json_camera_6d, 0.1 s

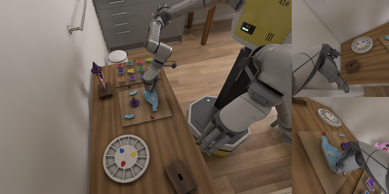R 34 -43 881, 6 64 77, -75 54 -38, 0, tips 19 45 121, 20 55 122, 7 49 68, -11 47 60. L 209 105 431, 7 63 77, 85 -44 29, 104, tips 9 10 133, 25 -112 135, 6 -113 135, -11 -113 131. Camera 689, -7 -63 -77
{"right": {"position": [0.034, -0.043, 0.881], "rotation": [0.657, 0.554, -0.511, -0.751, 0.537, -0.384], "gripper": 0.000, "thumb": [0.019, 0.045, 0.121], "index": [0.020, 0.055, 0.122], "middle": [0.007, 0.049, 0.068], "ring": [-0.011, 0.047, 0.060]}, "left": {"position": [0.209, 0.105, 0.431], "rotation": [-0.521, -0.637, 0.567, 0.851, -0.440, 0.287], "gripper": 0.104, "thumb": [0.009, 0.010, 0.133], "index": [0.025, -0.112, 0.135], "middle": [0.006, -0.113, 0.135], "ring": [-0.011, -0.113, 0.131]}}

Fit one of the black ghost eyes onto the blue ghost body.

{"right": {"position": [0.032, -0.048, 0.877], "rotation": [0.658, 0.556, -0.509, -0.751, 0.540, -0.381], "gripper": 0.000, "thumb": [0.020, 0.059, 0.116], "index": [0.022, 0.044, 0.116], "middle": [0.007, 0.049, 0.068], "ring": [-0.011, 0.047, 0.060]}, "left": {"position": [0.208, 0.105, 0.431], "rotation": [-0.521, -0.637, 0.567, 0.851, -0.440, 0.287], "gripper": 0.104, "thumb": [0.009, 0.010, 0.133], "index": [0.025, -0.112, 0.135], "middle": [0.006, -0.113, 0.135], "ring": [-0.011, -0.113, 0.131]}}
